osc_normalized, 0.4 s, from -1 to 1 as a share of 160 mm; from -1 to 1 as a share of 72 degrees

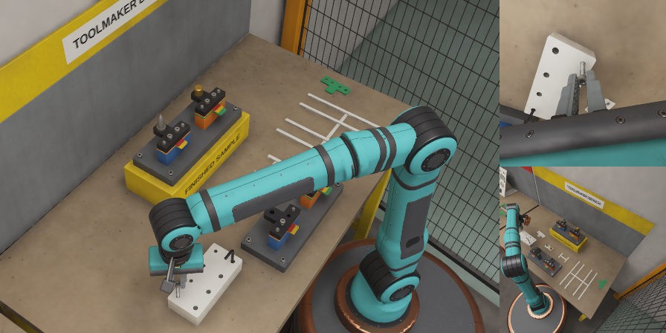R 501 456 102, 0 -1 -100, 86 52 0, 12. Camera 147 1043 1292, 22 -62 -76, -91 -41 7

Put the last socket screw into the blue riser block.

[0.002, 0.000, 0.064, 0.000, 0.000, 0.000, 1.00]
